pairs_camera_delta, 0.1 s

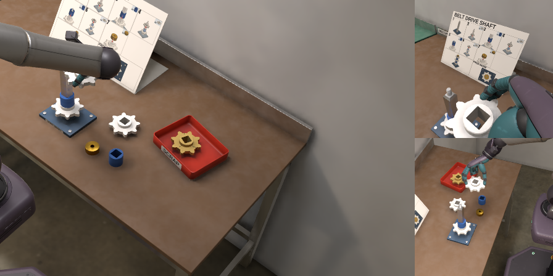R -340 -181 1519, -60 39 69, 35 -65 67, 74, tips 15 0 125, 23 88 125, 7 91 125, -10 42 56, -22 42 51. Camera 1320, 15 -67 -73

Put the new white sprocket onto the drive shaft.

position x=-31 y=-35 z=+22 rotation rx=+0.4 ry=-2.0 rz=-2.2 grip=-15 thumb thumb_x=+1 thumb_y=+21 thumb_z=+0 index index_x=+0 index_y=-10 index_z=+0 middle middle_x=-1 middle_y=-13 middle_z=-2 ring ring_x=+0 ring_y=-1 ring_z=+1 little little_x=+1 little_y=-1 little_z=+1
